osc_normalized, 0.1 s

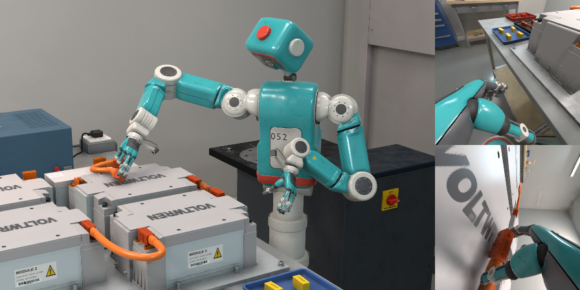R 348 -397 1008, 35 -47 -81, 89 43 14, 63, tips 10 -4 82, 17 72 81, 4 67 83, -6 26 44, -14 26 39. L 243 -7 925, 34 -66 -67, -70 -66 29, 63, tips 10 8 81, 14 -69 82, 3 -70 83, -8 -70 80, -19 -69 68. Camera 2035 298 1588, -93 -24 -27, -25 97 0

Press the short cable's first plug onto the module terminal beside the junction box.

[0.010, -0.030, 0.004, -0.006, 0.030, -0.001, -0.91, 0.000, 0.000, 0.000, 0.000, 0.000, 0.000, 0.000, 0.000, 0.000, 0.000, 0.000, 0.000, 0.000, 0.000, 0.000, 0.000, 0.000, 0.000, 0.000, 0.000, 0.000, -1.00, 0.000, 0.000, 0.000, 0.000, 0.000, 0.000, 0.000, 0.000, 0.000, 0.000, 0.000, 0.000, 0.000, 0.000, 0.000]
